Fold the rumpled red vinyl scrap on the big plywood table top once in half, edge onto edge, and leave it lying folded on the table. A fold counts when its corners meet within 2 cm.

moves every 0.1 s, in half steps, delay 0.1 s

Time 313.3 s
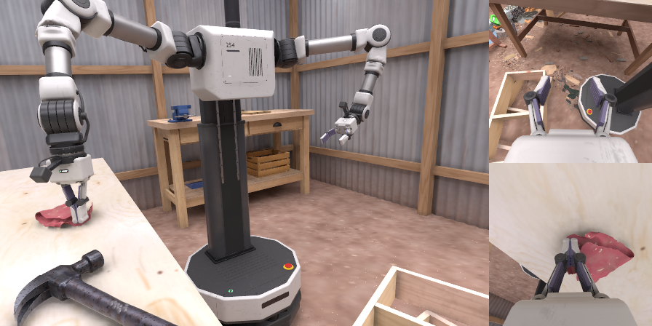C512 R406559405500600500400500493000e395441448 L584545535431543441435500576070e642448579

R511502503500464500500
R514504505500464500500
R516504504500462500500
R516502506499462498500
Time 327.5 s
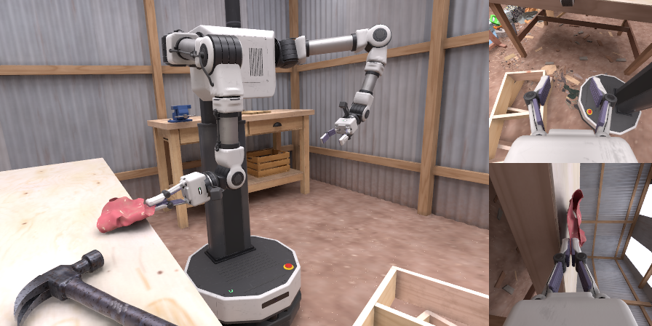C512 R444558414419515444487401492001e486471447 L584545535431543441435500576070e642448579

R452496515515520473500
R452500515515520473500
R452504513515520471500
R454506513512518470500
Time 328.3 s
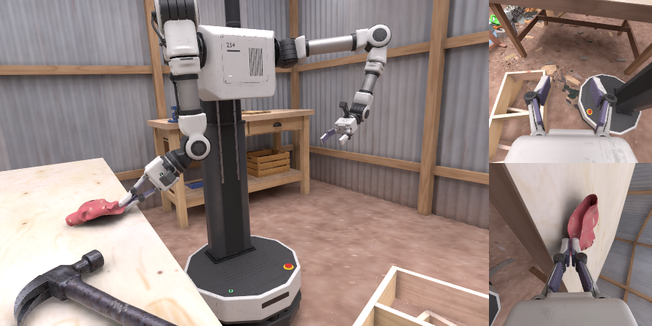C512 R425558420424559473444419480001e461448437 L584545535431543441435500576070e642448579

R492500500511502466500
R494498500511500466500
R494500502512500468500
R496502501507500479500
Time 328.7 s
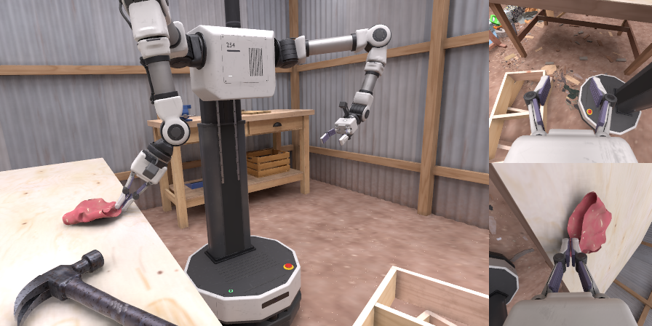C512 R424559420441578480426438475001e444439436 L584545535431543441435500576070e642448579

hold
R499500498499500498500
hold
R496500501
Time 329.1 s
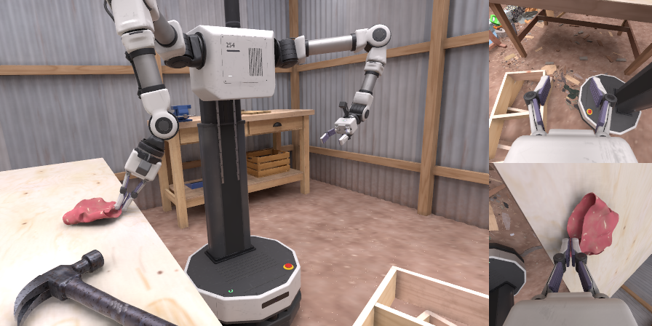C512 R424559420448584483421445473001e437437437 L584545535431543441435500576070e642448579

hold
hold
hold
R496500499505500486500
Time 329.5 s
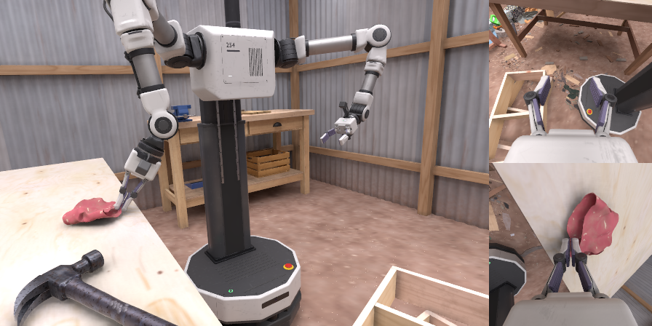C512 R423559420448584483420446473001e437437437 L584545535431543441435500576070e642448579

R493500498509500473500
R491500498511500466500
R492502500511498464500
R494504500511500464500
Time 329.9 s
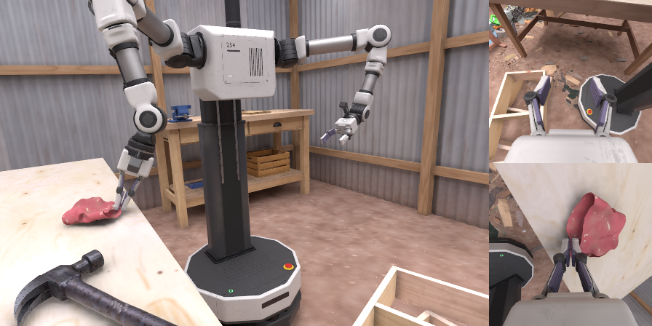C512 R423558419462592488413460471001e423434439 L584545535431543441435500576070e642448580

R494504500513500463500
R493506498513500463500
R493506498511500466500
R496506499506500478500
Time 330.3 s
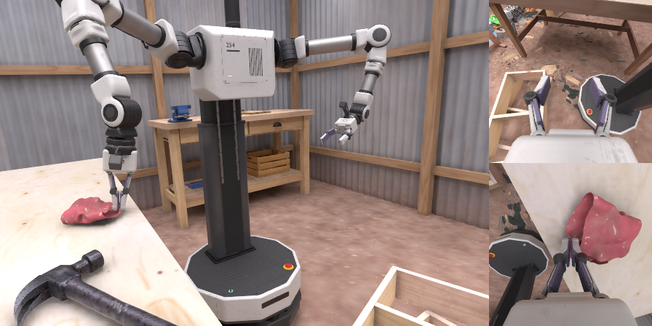C512 R422558419488599496406487468001e403434445 L584545535431543441435500576070e642448579

hold
hold
R496506501505500488500
R494506500510500476500
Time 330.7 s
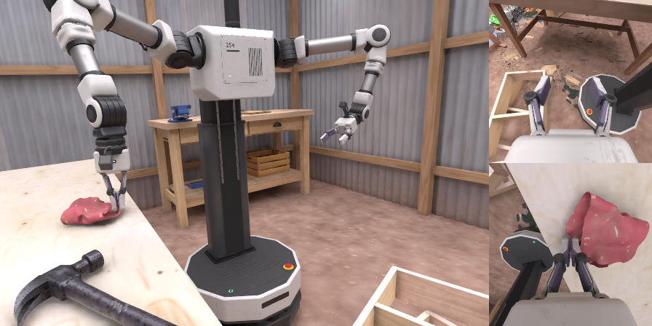C512 R421558419497600499405497468001e398436448 L584545535431543441435500576070e642448579

R492506500512500470500
R492506500510500470500
R494508500510500470500
R494508500511500472500
